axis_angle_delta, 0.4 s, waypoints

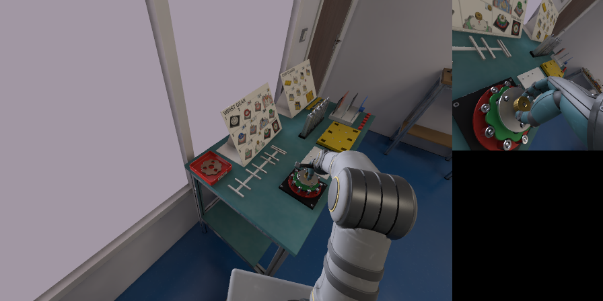R 564 -70 889, -1 2 -100, 97 -26 -2, 25, tips 13 22 104, 20 60 105, 5 59 105. Base. Camera 21 175 1481, 72 15 -68, 20 -98 0

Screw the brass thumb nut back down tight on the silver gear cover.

position: 0.1 0.1 0.2; rotation: -0.02 0.00 -1.00 53.6; gripper: 1.0; thumb: 0.3 1.2 -0.3; index: -0.2 -1.0 -0.2; middle: 0.0 -0.6 -0.2
base: 0.0 0.0 0.0
